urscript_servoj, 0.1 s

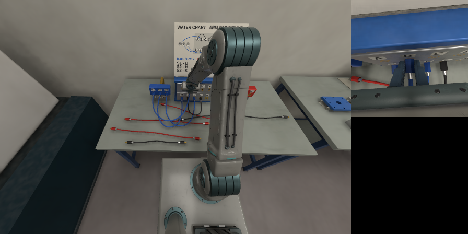R joints -3 31 4 113 -69 7 75, 644 49 951, 56 -2 -83, -3 -100 0, 18. Torso joints 537. Base. Head 0 55. Camera -8 150 1538, 57 0 -82, 0 -100 0
servoj([-0.0553, 0.5389, 0.0736, 1.9714, -1.2090, 0.1239, 1.3038])
rq_move(213)
set_torso([0.537])
set_base([0.000, 0.000, 0.0000])
set_head([-0.0014, 0.9613])

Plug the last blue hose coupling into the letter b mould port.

servoj([-0.1121, 0.5428, 0.0014, 1.9657, -1.2404, 0.0858, 1.3536])
rq_move(255)
set_head([-0.0014, 0.9600])
